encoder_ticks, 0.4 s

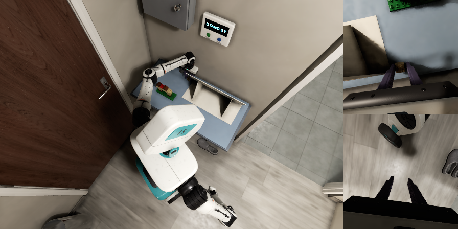R joints 25 42 -107 65 -146 23 -49, 190 -340 440, 0 0 -100, 87 50 0, 50. L joints 73 52 -70 63 76 -88 28, 562 452 892, 5 2 -100, -32 95 0, 40. Torso joints 381. Base. Camera -14 -182 2128, 21 34 -92, 82 -57 -2
2329,2523,829,2791,392,2311,1489,50,2873,2639,1257,2760,2913,1047,2362,40,381,0,0,2048

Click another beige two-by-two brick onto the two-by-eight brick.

2328,2522,829,2791,392,2311,1489,50,2873,2639,1257,2760,2913,1047,2362,0,381,0,0,2048
